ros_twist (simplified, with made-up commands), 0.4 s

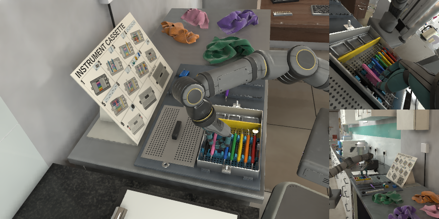R 402 316 42, 22 1 -98, -93 -32 -21, 5, tips 13 31 104, 18 48 105, 4 48 105. Base. Camera 189 779 642, 48 -57 -67, -82 -56 -11

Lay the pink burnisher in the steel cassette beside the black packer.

twist: {linear: {x: -0.001, y: 0.000, z: -0.009}, angular: {x: 0.00, y: 0.00, z: 0.00}}
gripper: {position: 0.000}
thumb: {thumb_x: 0.000, thumb_y: 0.000, thumb_z: 0.000}
index: {index_x: 0.000, index_y: 0.000, index_z: 0.000}
middle: {middle_x: 0.000, middle_y: 0.000, middle_z: 0.000}
cmd_vel: {linear: {x: 0.000, y: 0.000}, angular: {z: 0.000}}
